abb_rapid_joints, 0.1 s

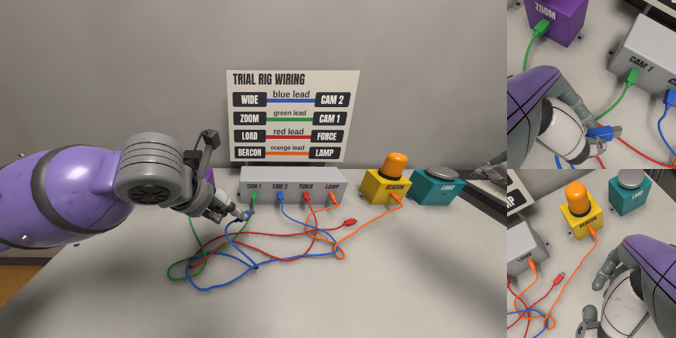R joints 155 89 -87 113 -77 96 -91, 420 -344 243, 5 66 -75, 61 -61 -50, 10, tips 17 29 106, 18 65 108, 6 43 74, -10 40 66. L joints 108 46 -67 131 65 -87 139, 471 34 104, 5 -72 -69, -68 -53 50, 2, tips 17 -34 124, 16 -57 126, 7 -45 64, -10 -43 57. Torso joints 330. Base. Camera 202 1 393, 85 1 -52, 1 -100 0
T_ROB_R: MoveAbsJ [155.4,89.0,-86.8,112.6,-76.9,96.5,-90.6], vmax, fine, tool0;
T_ROB_R: g_MoveTo 10.4;
T_ROB_R: Set_thumb [17.2,28.8,106.5];
T_ROB_R: Set_index [17.6,65.5,107.7];
T_ROB_R: Set_middle [5.9,43.0,74.1];
T_ROB_R: Set_ring [-10.3,40.0,65.6];
T_ROB_L: MoveAbsJ [108.2,45.5,-67.1,130.6,65.1,-86.5,139.3], vmax, fine, tool0;
T_ROB_L: g_MoveTo 2.4;
T_ROB_L: Set_thumb [16.6,-33.6,123.9];
T_ROB_L: Set_index [15.9,-57.2,125.6];
T_ROB_L: Set_middle [6.7,-44.8,63.8];
T_ROB_L: Set_ring [-10.0,-42.7,56.9];
Set_torso [330.0];
Set_base [0.0,0.0,0.0];

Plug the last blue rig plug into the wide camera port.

T_ROB_R: MoveAbsJ [155.4,89.0,-86.9,112.7,-77.0,96.5,-90.7], vmax, fine, tool0;
T_ROB_R: g_MoveTo 10.2;
T_ROB_R: Set_thumb [17.2,29.0,106.0];
T_ROB_R: Set_index [18.0,65.7,107.2];
T_ROB_R: Set_middle [5.8,43.3,73.7];
T_ROB_R: Set_ring [-10.3,40.0,65.7];
T_ROB_L: MoveAbsJ [105.9,55.3,-63.4,129.6,71.6,-83.7,138.8], vmax, fine, tool0;
T_ROB_L: g_MoveTo 0.0;
T_ROB_L: Set_thumb [17.0,-40.6,121.9];
T_ROB_L: Set_index [17.1,-49.9,123.2];
T_ROB_L: Set_middle [6.7,-44.9,64.4];
T_ROB_L: Set_ring [-10.0,-42.7,56.8];
Set_base [-0.1,-0.3,0.0];
